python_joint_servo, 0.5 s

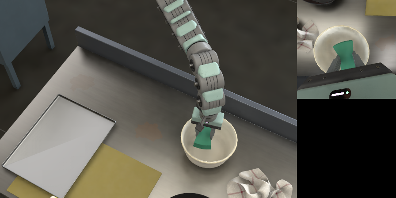R joints 1 20 -27 7 -24 -33 30, 595 377 133, 0 -1 -100, 25 -97 1, 42. Torso joints 504. Base. Camera 1470 646 1729, -48 -28 -83, -49 87 -1
arm.servo_j([0.019, 0.351, -0.467, 0.124, -0.418, -0.578, 0.529])
arm.gripper.move(0.042)
torso.move(0.504)
base.move(0.000, 0.000, 0.000)

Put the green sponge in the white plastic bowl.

arm.servo_j([-0.147, 0.364, -0.349, 0.059, -0.304, -0.478, 0.579])
arm.gripper.move(0.040)
